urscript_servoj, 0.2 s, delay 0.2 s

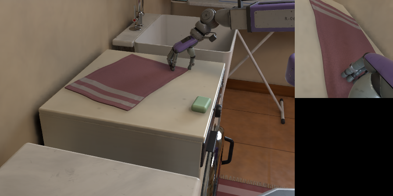R joints -25 78 50 34 -55 -62, 541 335 866, 1 2 -100, 30 96 2, 58, tips 15 11 122, 21 84 123, 4 84 123, -13 84 119, -27 85 105. Torso joints 667. Camera -562 1082 1448, 77 -41 -48, -47 -88 0
servoj([-0.4360, 1.3653, 0.050, 0.5916, -0.9657, -1.0792])
rq_move(97)
set_thumb([0.015, 0.011, 0.122])
set_index([0.021, 0.084, 0.123])
set_middle([0.004, 0.084, 0.123])
set_ring([-0.013, 0.084, 0.119])
set_little([-0.027, 0.085, 0.105])
set_torso([0.667])

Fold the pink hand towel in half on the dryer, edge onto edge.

servoj([-0.4428, 1.3618, 0.053, 0.5897, -0.9597, -1.0742])
rq_move(138)
set_thumb([0.015, 0.019, 0.122])
set_index([0.021, 0.074, 0.123])
set_middle([0.004, 0.077, 0.123])
set_ring([-0.013, 0.076, 0.119])
set_little([-0.027, 0.079, 0.107])
